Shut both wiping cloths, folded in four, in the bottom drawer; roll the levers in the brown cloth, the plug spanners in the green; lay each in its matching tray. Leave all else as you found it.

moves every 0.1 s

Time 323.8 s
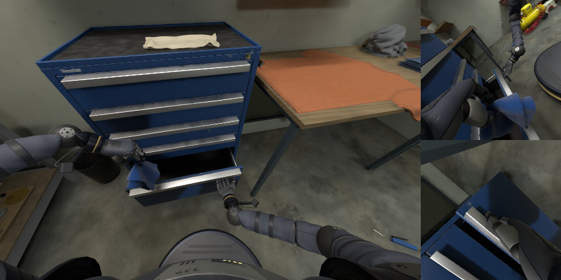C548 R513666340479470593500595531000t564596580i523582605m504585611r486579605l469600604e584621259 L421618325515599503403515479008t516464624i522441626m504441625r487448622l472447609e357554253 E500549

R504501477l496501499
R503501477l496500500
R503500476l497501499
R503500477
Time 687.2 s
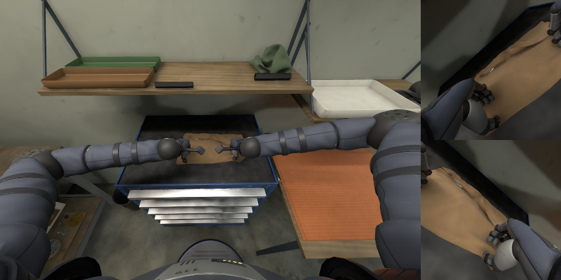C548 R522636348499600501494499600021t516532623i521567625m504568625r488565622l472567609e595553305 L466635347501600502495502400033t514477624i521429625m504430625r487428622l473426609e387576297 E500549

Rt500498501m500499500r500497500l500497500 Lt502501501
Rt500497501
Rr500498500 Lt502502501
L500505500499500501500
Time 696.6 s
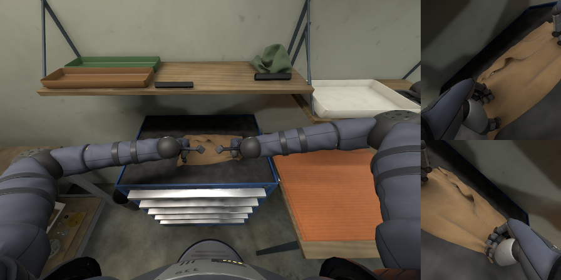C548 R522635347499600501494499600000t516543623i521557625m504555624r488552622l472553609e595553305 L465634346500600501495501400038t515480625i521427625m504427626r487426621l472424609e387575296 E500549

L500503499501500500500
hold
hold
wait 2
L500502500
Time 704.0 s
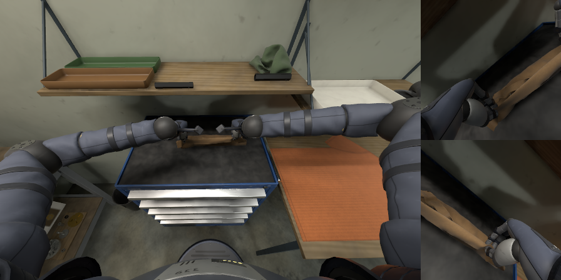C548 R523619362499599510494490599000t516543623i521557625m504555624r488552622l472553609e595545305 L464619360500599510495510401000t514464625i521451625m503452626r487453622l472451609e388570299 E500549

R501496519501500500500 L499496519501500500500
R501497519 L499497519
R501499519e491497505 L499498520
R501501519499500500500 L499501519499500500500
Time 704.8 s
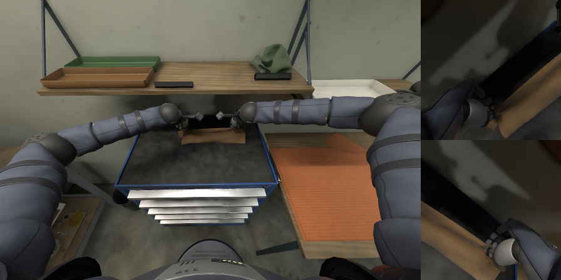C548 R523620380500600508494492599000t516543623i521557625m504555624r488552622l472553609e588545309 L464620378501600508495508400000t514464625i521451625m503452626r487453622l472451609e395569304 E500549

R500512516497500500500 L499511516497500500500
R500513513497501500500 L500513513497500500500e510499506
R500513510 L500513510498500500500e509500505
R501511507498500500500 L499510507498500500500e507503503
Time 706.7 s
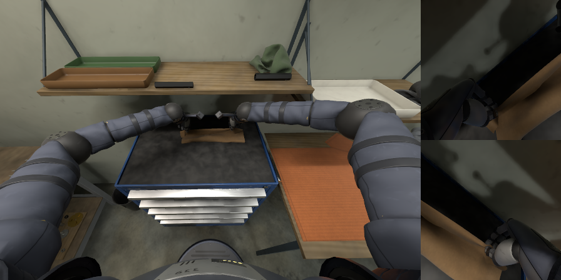C548 R523629387500600504494496600000t516543623i521557625m504555624r488552622l472553609e582551312 L464628386500600504495504400000t514464625i521451625m503452626r487453622l472451609e401571307 E500549

R501506505504500500500 L499507505503500500500
R501507504504500500500 L499507505504500500500
R501507504504500500500 L499507504504500500500
R501506504504500501500 L499507503504500500500
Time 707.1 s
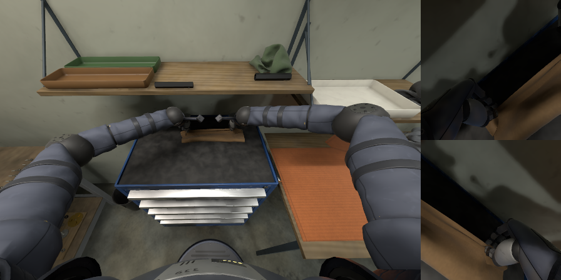C548 R523632389500600509494491599000t516543623i521557625m504555624r488552622l472553609e581553312 L464631388500600509495509401000t514464625i521451625m503452626r487453622l472451609e401573307 E500549

R502506503504500501500 L499506503505500500500
R502506503505500500500e500505500 L499505502505500500500
R502505502505500500500e500503500 L499505501504500500500
R501503502504500500500e500504500 L499504500504500500500
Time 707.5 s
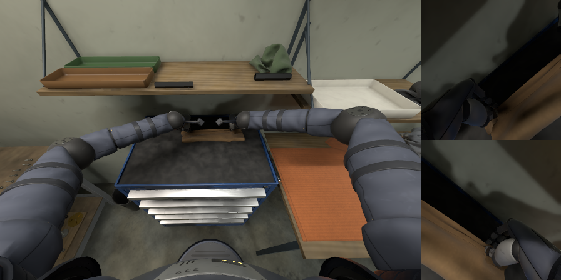C548 R524634391499599516494484599000t516543623i521557625m504555624r488552622l472553609e582555312 L464633389500599516495516401000t514464625i521451625m503452626r487453622l472451609e401575306 E500549

R501503501503501500500 L499503500504500500500
R501503500503501500500 L500503500503500500500
R501502500503500500500 L500502499502500500500
hold
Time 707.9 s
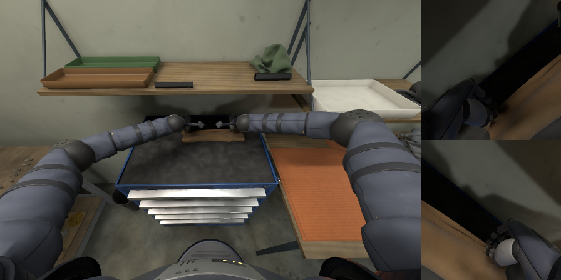C548 R523635391499598520494480598000t516543623i521557625m504555624r488552622l472553609e582557311 L464634389501598520495520402000t514464625i521451625m503452626r487453622l472451609e400577305 E500549

L499501500
hold
hold
R501500501 Li499514494m502507496
R501501503t501509496i500493497m500499499r499503500l500503500 L499501502t502482494i499507497m502502498r500496500l500496500
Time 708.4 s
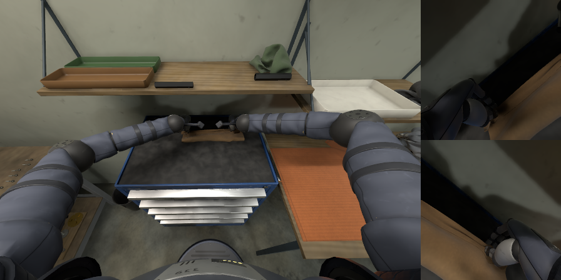C548 R523635391499598520494480598000t516543623i521557625m504555624r488552622l472553609e582558311 L464634390501598520495520402000t514464625i518451625m503452626r487453622l472451609e400577305 E500549

R501501506t500497500i500500499m500504500r499508500l500507500 L499501506t501496497i502495500m501492499r500489501l499489501
R501501510t499488502i500506501m500508501r500511500l500510500 L499501510t501505500i503487501m501487500r500486500l499482501
R500501512t499487502i500507501m500507501l500509500 L500501512t500508500i502485501m500488500r501491499l500487500
R499501512t499487502r500505500l501506500 L501500512i500489500m500491500r500493499l501494499
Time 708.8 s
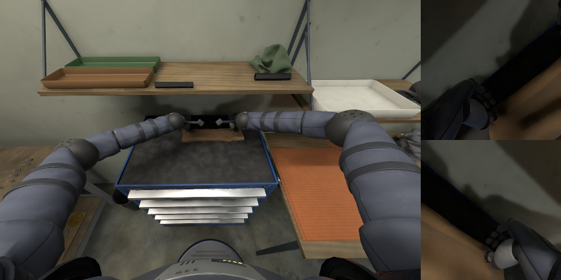C548 R524635396499598520494480598015t515533624i521563626m504563625r488562622l472564609e580558312 L463634394500598520495520402015t515468624i521437626m504438625r488440621l472435610e403577306 E500549

R500502511t499491501i500502500 L501500511i500497499m500496500r500496500l501498499
R500503511t499493501 L500501511m500499500
R500503511r500501500l500501500 L501501511t500501500
R500503510t499498501 L501501511
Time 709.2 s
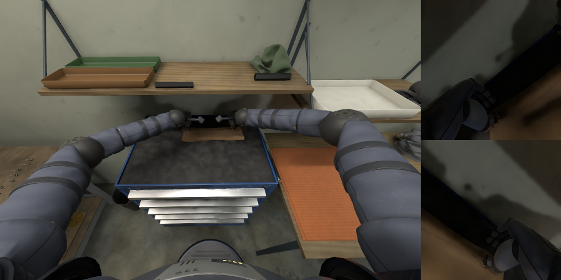C548 R524634401499598520494480598024t515525625i521564626m504564626r487564622l473566609e577558314 L464634398501598520495520402019t515471624i521436625m504436625r487436621l472433609e406577308 E500549

R500502509t499500500 L500500510
R500502508t500502500 L500500509
R500501508t500503500 L500500509
R501501508t500503500 L500499508
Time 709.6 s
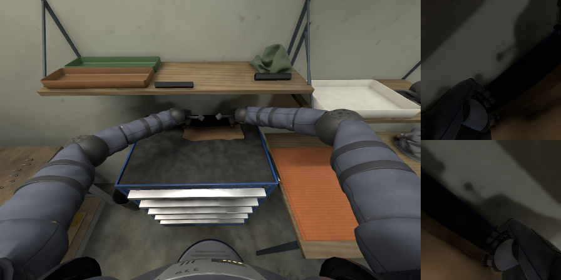C548 R524634404499598520494480598022t515527625i521564626m504564626r487564622l473566609e574559314 L464634402500598519495519402020t515471624i521436625m504436625r487436621l472433609e409576309 E500549

R500500506t500503500 L500499506
Rt500503499 L501500503t500499500
R499500501t500503499 L500500501
hold
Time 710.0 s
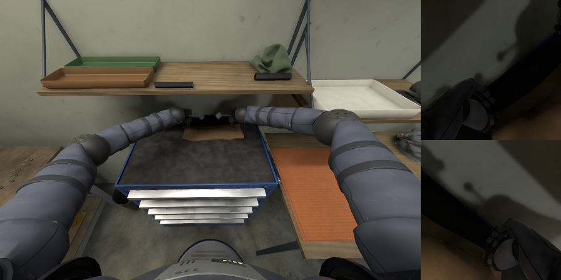C548 R524634405499598520494480598019t515530624i521564626m504564626r487564622l473566609e573559314 L464634403500598520495520402019t515471624i521436625m504436625r487436621l472433609e410576309 E500549

hold
hold
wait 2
Rt500499500
Rt500497500i500501500m500502500r500502500l500502500 Lt500502500i500498500m500498500r500497500l500498500
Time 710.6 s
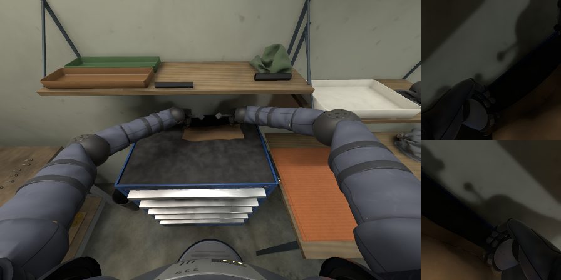C548 R524634405499598520494480598019t515530624i521564626m504564626r487564622l473566609e573559314 L464634403500598520495520402019t515470624i521436625m504436625r487436621l472433609e410576309 E500549

R500496500t500489500i500509500m500509500r500509500l500509500 L500496500t500509500i500491500m500491500r500490500l500491500
R501491499500500501500t500491500 L499491499m500491500
R502486496499500501500 L499487495
R503484491498500500500 L499486490498500499500
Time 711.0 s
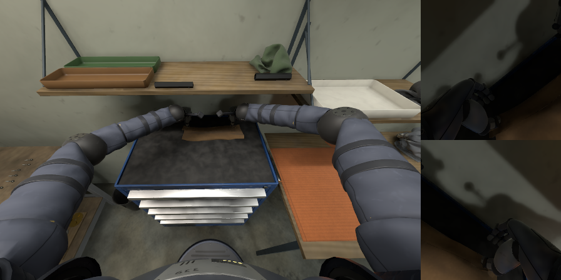C548 R524630403498598519495481598036t515521624i521573626m504572626r487573622l473575609e575557314 L463630401501598519495519402036t515479624i521427625m504427625r487427621l472425609e408575309 E500549

R506485484497500500500 L499487484497500499500
R508489477496500500500 L500490478496499500500
R509493474496501500500 L500493475496499501500
R508496474495501500500e517488493 L501495474495499500500e487495495
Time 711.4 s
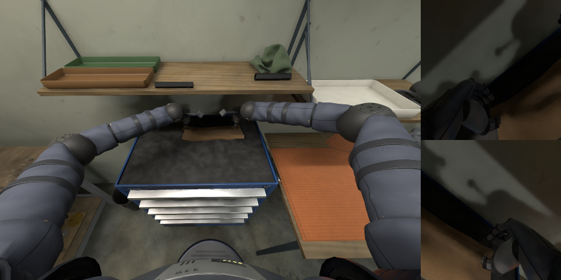C548 R527626394499599514495486599037t515521624i521573626m504573626r487573622l473575609e583553311 L463626392501599514496514401037t515479624i521427625m504427625r487426621l472425609e402573307 E500549

R507500475494501500500e513489494 L500500476494499500500e489495496
R506504477494501499500e510495496 L500504480494499500500
R505507482495501499500e509499496 L500507484495499500500
R504507488496501500500e506499497 L500507487496499500500
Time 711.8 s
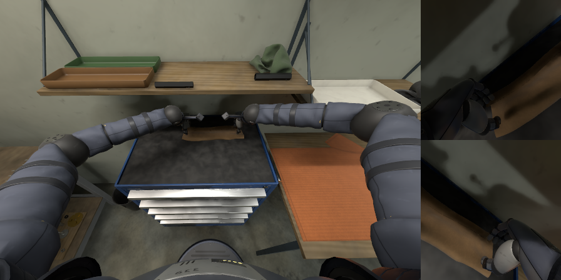C548 R530627385500600507497493600037t515521624i521573626m504573626r487573622l473575609e588550309 L463627384501600507498507400037t515479624i521427625m504427625r487426621l472425609e399572306 E500549

R502505493 L500505492
hold
R500500499 L500500499499500500500
hold
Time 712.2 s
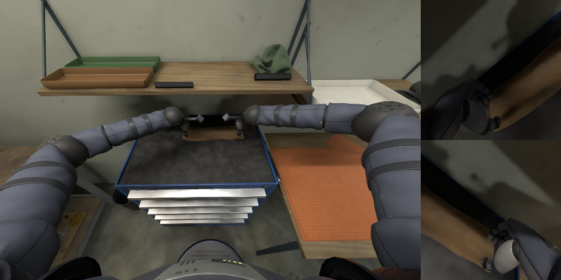C548 R530628383499600505497495600037t515521624i521573626m504573626r487573622l473575609e589550308 L463629382501600505498505400037t515479624i521427625m504427625r487426621l472425609e398572305 E500549

hold
R500501500499500500500 L500501500
R499504500 L500503500
R499507500499500500500 L500505499499500501500
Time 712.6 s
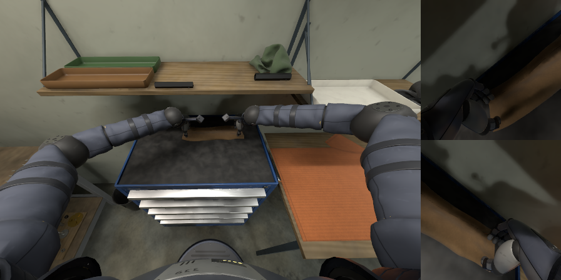C548 R530630383499600504497496600037t515521624i521573626m504573626r487573622l473575609e589550309 L463630382500600505498505400037t515479624i521427625m504427625r487426621l472425609e398573305 E500549

R499508499499500500500 L501507498
R499508499499500499500 L501508498499500500500
R499508499499500499500 L501508498498500500500
R499506499499500500500 L501506498
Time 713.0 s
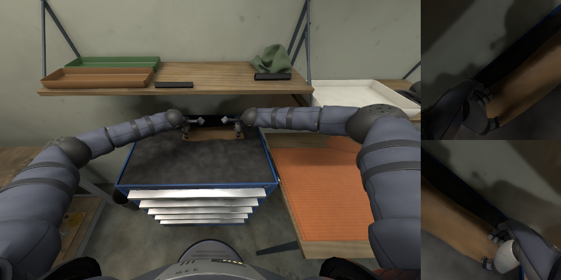C548 R530633383500600502497498600037t515521624i521573626m504573626r487573622l473575609e587552309 L463633381500600502498502400037t515479624i521427625m504427625r487426621l472425609e399574305 E500549

R499505499499500500500 L501505498
hold
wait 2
R500500500 L500500500
R500502500 L500502500
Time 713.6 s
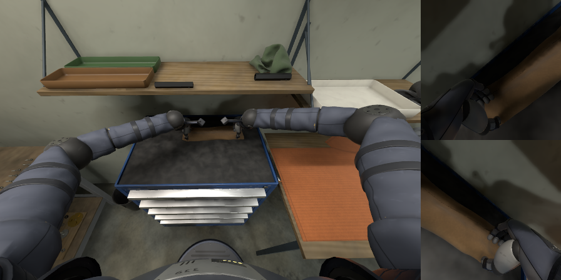C548 R530634383500600502497498600037t515521624i521573626m504573626r487573622l473575609e587553309 L464634381500600502498502400037t515479624i521427625m504427625r487426621l472425609e400575305 E500549

R500504500 L500504500
R500504500 L500504500
R500504500 L500504500
R500504500 L500504500
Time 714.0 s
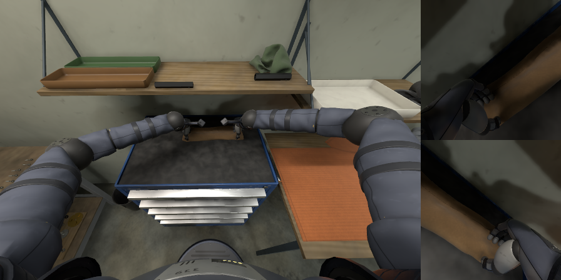C548 R529635383500600502497498600037t515521624i521573626m504573626r487573622l473575609e586554310 L464635381500600502498502400037t515479624i521427625m504427625r487426621l472425609e400575305 E500549

R500505500 L499505500
hold
hold
Rt501499501 Lt501501500
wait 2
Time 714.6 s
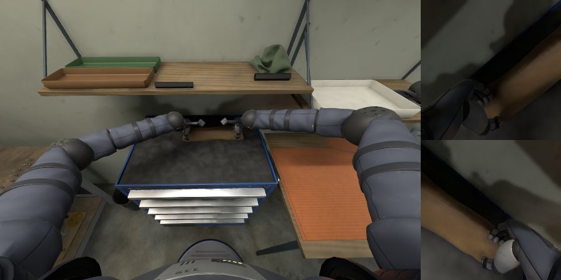C548 R529635383500600502497498600037t515521624i521573626m504573626r487573622l473575609e586554310 L464635381500600502498502400037t515479624i521427625m504427625r487426621l472425609e400575306 E500549

R501506500 L500505500t501501501
hold
Lt501502501
R500506501499500500500t501498501 L499506501499500500500
R500506501498500500500 L499506501498500500500
R500506501498500500500 L500506501498500500500
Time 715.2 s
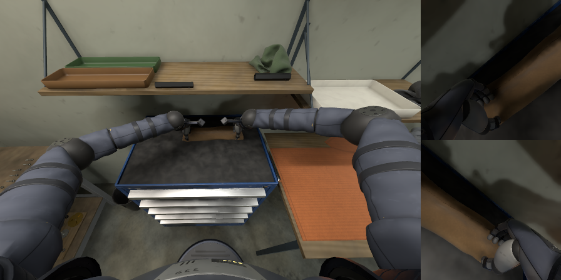C548 R529635384500600500497500600037t515521625i521573626m504573626r487573622l473575609e586554311 L464635381500600500498500400036t515479624i521427625m504427625r487426621l472425609e400575306 E500549

L500505501
Rt502498500 L499505500499500501500t501503500
R501505500
Rm501501500
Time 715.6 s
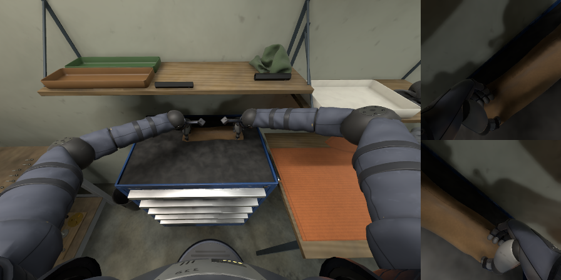C548 R530635383500600500497500600037t515521625i521573626m504572625r487573622l473575609e586554310 L464635381499600500498500400037t515480624i521427625m504427625r487426621l472425609e401575306 E500549

L499506500500500500500
Rt501498500 Lt501502501
Lm500499500
R500505500
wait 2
R500506500499501500500 L499506500499500500500
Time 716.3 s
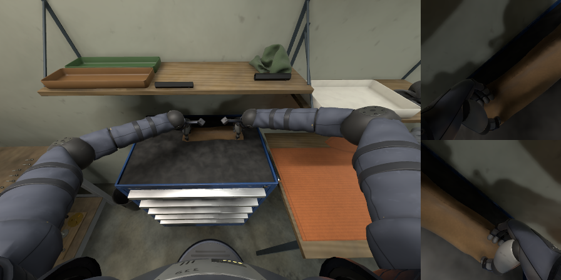C548 R530636384500600500497500600038t515520624i521573625m504573625r487573622l473575609e586554310 L464635381500600499498499400037t515479625i521427625m504427625r487426621l472425609e401575306 E500549

R500506500498501500500m499501500 L499506500498500500500
hold
Rt500499500
Lt501502500
hold
Rt500501500 Lm500500501
Li500500501
Ri500501500
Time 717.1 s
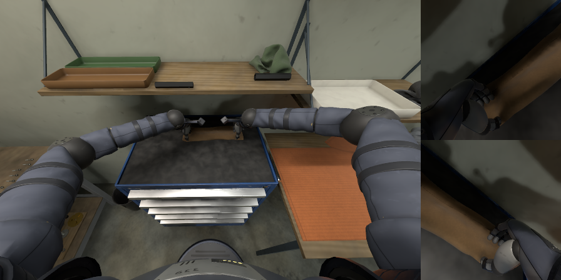C548 R529636384500600499498501600038t515520624i521573625m504573625r487573622l473575609e586554311 L464635381500600499498499400038t515480625i521427626m504427625r487426621l472425609e401575307 E500549

hold
Rm501500501
Rt500505500i500496500m500496500r500495500l500495500 Lt500495500i500506500m500505500r500505500l500505500
Lt499494500
Rt500505500i500495500m500495500r500495500l500495500 L499507500i500507500m500506500r500505500l500505500
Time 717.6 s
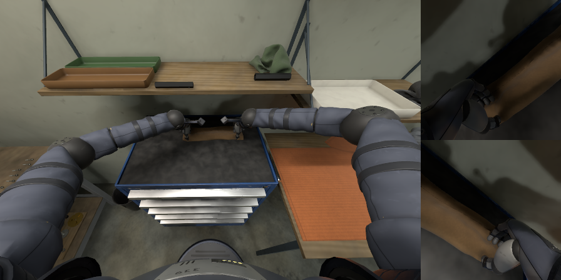C548 R529636384500600499498501600033t515522624i521571625m504570625r487570622l472571609e586554311 L464635381500600499498499400032t516478625i521431626m504431625r487430621l472428609e401575307 E500549

Rt500505500i500496500m500496500r500495500l500495500 Lt500494500i500507500m500505500r500505500l500505500
Ri500496500m500496500r500495500l500495500 Lt500495500i500507500m500505500r500505500l500505500
Rt500505500i500496500m500496500r500495500l500495500 Lt500494500i500507500m500505500r500505500l501505500
Rt500505500i500496500m500496500r500495500l500495500 L499506500t500494500i500507500m500505500r500505500l501505500
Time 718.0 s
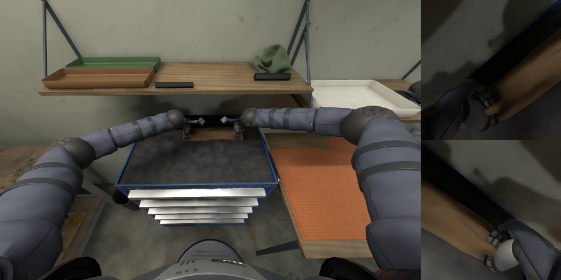C548 R529636384499600499498501600025t515526625i521566625m504566625r487564622l472566609e586554311 L464635382500600499498499400020t515473625i521438626m504437626r487436621l472434609e401575307 E500549

Rt500505500i500496500m500496500r500495500l500495500 Lt500494500i500507500m500506500r500505500l500505500
Rt500506500i500496500m500495500r500495500l500495500 L499507500t500493499i500508499m500506499r500505500l500505500
Rt500507499i500495500m500495500r500495500l500495500 Lt500492499i500508499m500506500r500505500l500505500
Rt500507499i500495500m500495500r500495500l500495500 Lt500497499i500508499m500505500r500505500l500505500
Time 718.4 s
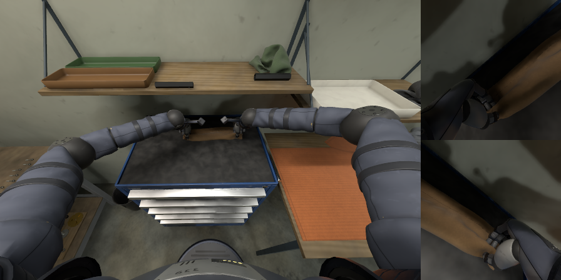C548 R529635384500600498498502600014t515531625i521561625m504560625r487557622l472558609e585554311 L464635381500600499498499400008t515469625i521447626m504444626r487443622l472441609e401575307 E500549

Rt500507500i500495500m500495500r500494500l500495500 L499506501t500497499i500507498m500505500r500505500l500505500
Rt500505500i500495500m500495500r500494500l500495500 Li500506498m500506499r500505500l500505500
R501507500t500501500i500495500m500495500r500494500l501495500 Li500502499m500506499r500505500l500505500
R501507500i500494500m500495500r500495500l501495500 Lm500505500r500505500l500505500
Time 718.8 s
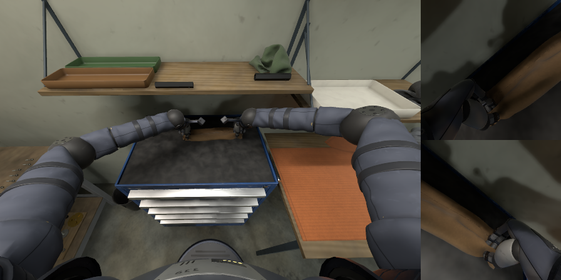C548 R529635384499600499498501600008t514532625i521556626m504554626r487550622l472552609e586554311 L464635381500600498498498400005t515471625i521452625m504450626r487449622l472448609e401575307 E500549

Ri500493499m500494499 L499507500t500492499i500503499m500501500r500505500l500504500
R501506500i500493499m500494500 Lt501487497i499506498m500501499
Ri500493498m500495499l500499500 Lt501483495i499507497m500502498
Rt501510498i500496499m501499499 L499506500
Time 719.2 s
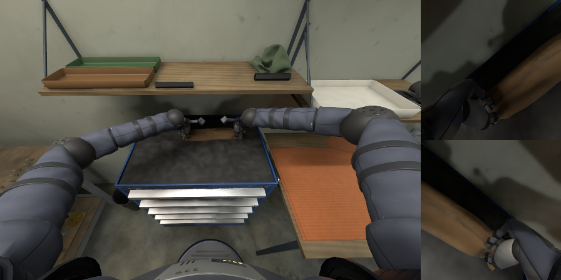C548 R529635384500600499498501600005t514530625i521551626m503549626r487547622l473549609e586554311 L464635381500600498498498400004t515469625i521451625m504449625r487453622l472451609e401575307 E500549

Rt501515496i499494498m501498498 Lt501484496
Rt502518495i499493497m501497498
hold
hold
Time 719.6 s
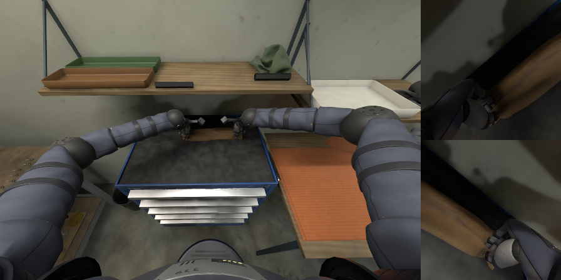C548 R529635384500600498498502600004t515532625i521552626m504550625r487548622l472549609e586554311 L464635381500600498498498400004t515469625i521450625m503449625r487453622l472451609e401575307 E500549

Rt502523492i499489495m500495497 Lt502478493i498513495m501505498
Rt504532487i498484493m500492496 Lt503469487i498518492m501508496
Rt504533487i498483493 L499505501t503468487
R501505501
Rt502532486
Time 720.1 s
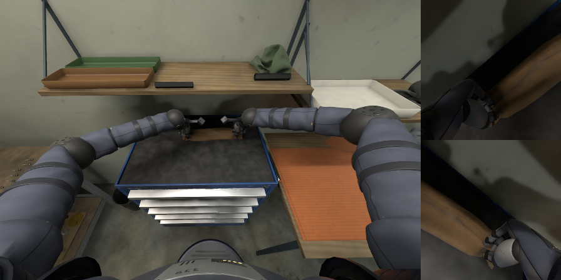C548 R529635384500600498498502600002t517533625i526550626m503550625r487548622l472549609e585554311 L464635381500600498498498400003t515468625i520450625m503450625r487453622l472451609e401575307 E500549

Rt502534486i493484493m501490496 Lm501508496
hold
hold
Rt504535485i497482492m503490495
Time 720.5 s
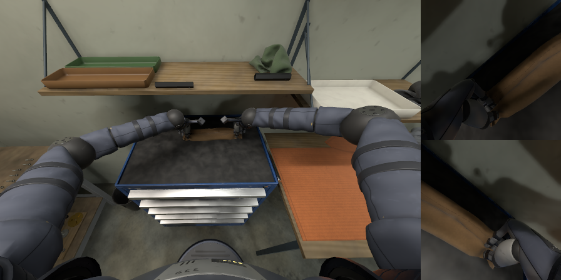C548 R529635384499600499498501600001t514534625i521551626m502550626r487548622l472549609e586554311 L464635381500600498498498400002t515468625i520450625m503450625r487453622l472451609e401575307 E500549

hold
hold
R501505500 L499504500
R501503500500499499500 L499502500
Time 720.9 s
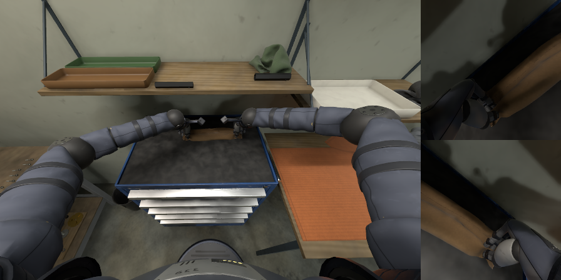C548 R529635383500600499498501600002t516534625i523550626m505550626r487548622l472549609e586554311 L464635381500600498498498400002t515468625i520450625m503450625r487453622l472451609e401575307 E500549

R502501500 L498500500
R503498499 L498497500501500501500
R503495498501500500500 L498494500
R502492498502500500500 L499491499502500500500
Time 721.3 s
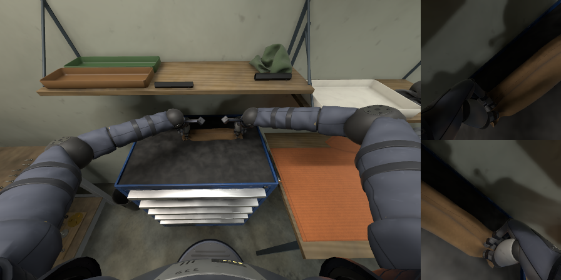C548 R530634382500600500497500600002t516534625i523550626m505550627r487548622l472549609e587553309 L463633380499600499498499400002t515467625i520450625m503451625r487453622l472451609e400574306 E500549

R501491499503500500500 L499490499503500500500
R501491499503500500500 L499490498503500500500
R501491498503500500500 L499491498503499500500
R501492497 L498492498
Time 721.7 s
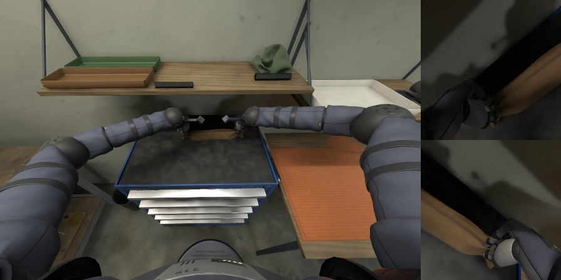C548 R530630382500600504497496600002t516534625i523550626m506550627r487548622l472549609e589552308 L463630380499600503498503400002t515467625i520450625m503451625r487453622l472451609e399573305 E500549

R501494497501500500500 L499494499502500500500
R501494498502500499500 L499495499
L499497499
R501498500500500500500
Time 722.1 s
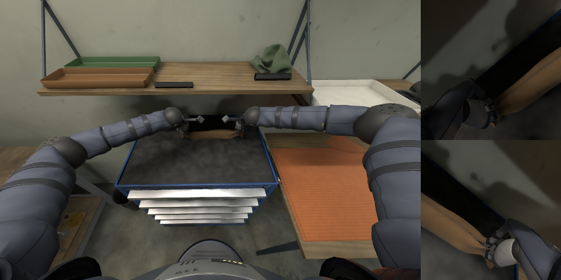C548 R530628381501600506497494600002t516534625i523550626m506550627r487548622l472549609e590551308 L463628380499600505498505400002t515467625i520450625m503451625r487453622l472451609e397573305 E500549

R501499500
hold
hold
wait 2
R501496497502500500500 L500495498502500500500
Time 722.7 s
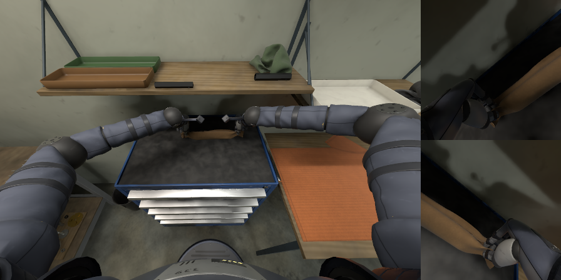C548 R530628381501600505497495600002t516534625i523550626m506550627r487548622l472549609e590551308 L463628380499600505498505400002t515467625i520450625m503451625r487453622l472451609e397573305 E500549

R501491495504500500500 L500491496504500500500
R500487493506500500500 L500487493506500499500
R500484490507500501500e510495494 L500485490507500499500
R500484488508500501500e511493493 L499485488508501500500
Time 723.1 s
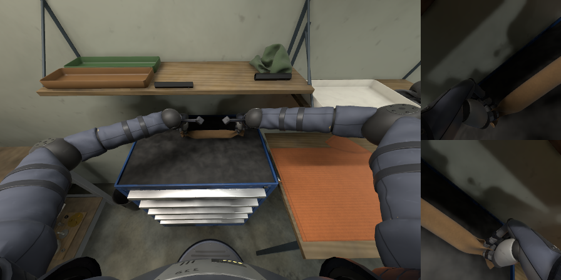C548 R530625379500599512497488599002t516534625i523550626m506551627r487548622l472549609e594549305 L463624378500599512498512401002t515467625i520450625m503451625r487453622l472451609e394573302 E500549

R500485486508500500500e512497492 L499485487509501500500e488497493
R499486484508500500500e512501492 L499486486509500499500
R500487484509500501500e512501492 L499486485509500499500
R500489483509500501500 L500489483509500500500
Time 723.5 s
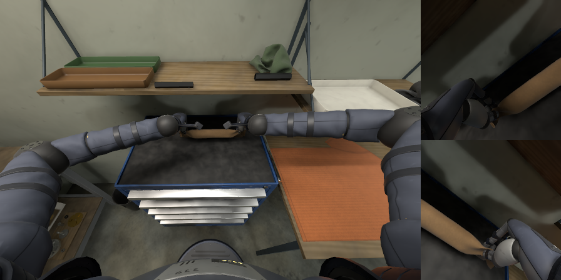C548 R530618373499597526497474597001t516534625i523550626m506551627r487548622l472549609e599549302 L463618372501597526498526404002t515467625i520450625m503451625r487453622l472451609e389572299 E500549

R501489482509500500500 L500489483509500500500
R501491482509500500500 L501491482509500500500
R500491482509500500500 L501491481509500500500
R500493482508500500500 L501493481508500500500
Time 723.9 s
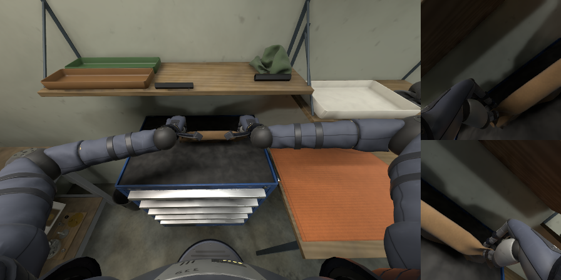C548 R530614366499592539498461592001t516534625i523550626m506551627r487548622l472549609e603552299 L463614365501592539498539408002t515467625i520450625m503451625r487453622l472451609e386575295 E500549

R500495483507500500500 L500495483507500500500
R501497485506500500500e505502496 L499496486506500500500t503468487
R501498488505500500500 L499497489505500500500
hold
